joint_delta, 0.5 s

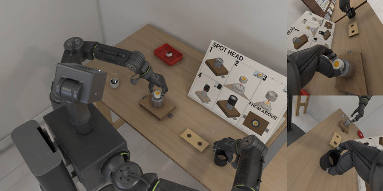R joints 95 67 -104 95 127 -66 -72, 475 -273 53, 0 0 -100, 0 100 0, 48, tips 12 8 105, 19 70 105, 6 69 105, -8 36 47, -18 35 43. L joints 86 57 -84 123 79 -58 18, 465 120 100, 0 0 -100, -64 77 0, 28, tips 12 -17 104, 20 -58 105, 5 -58 105, -8 -36 47, -18 -35 42. Torso joints 649. Base. Camera -114 -587 1156, 37 53 -76, 78 -62 -5

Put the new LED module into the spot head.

R500500500500500500500485t501522497i500490499m500488497r500499500l500500500 L491500496498490508499485t502482495i498511497m500507498r500500500l500500500 B500500500
